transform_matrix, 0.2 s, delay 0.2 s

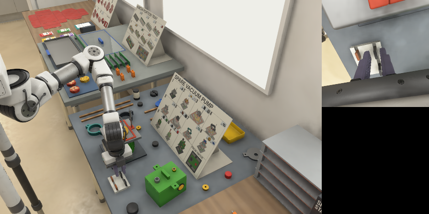R 510 -165 36, 0 0 -100, 100 -1 0, 20. Base. Camera 314 -945 953, 36 71 -60, 88 -48 -3
matrix: 0.006 1.000 -0.004 0.510 1.000 -0.006 0.004 -0.165 0.004 -0.004 -1.000 0.036; gripper: 0.020
base: 0.000 0.000 0.000

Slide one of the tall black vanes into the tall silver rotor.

matrix: 0.006 1.000 -0.005 0.510 1.000 -0.006 0.004 -0.165 0.004 -0.005 -1.000 0.036; gripper: 0.000
